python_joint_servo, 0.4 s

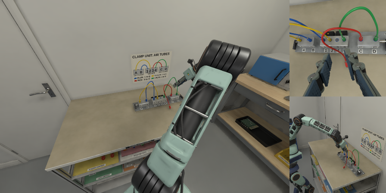R joints 83 36 15 76 28 62 -76, 348 -543 1126, 56 3 -83, -10 -99 -11, 32. Torso joints 406. Base. Head -40 39. Camera -14 80 1553, 60 -50 -63, -64 -77 0
arm.servo_j([1.452, 0.633, 0.259, 1.326, 0.485, 1.086, -1.329])
arm.gripper.move(0.032)
torso.move(0.406)
base.move(0.000, 0.000, 0.000)
head.move(-0.697, 0.676)

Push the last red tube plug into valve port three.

arm.servo_j([1.230, 0.625, 0.127, 1.461, 0.303, 0.891, -1.067])
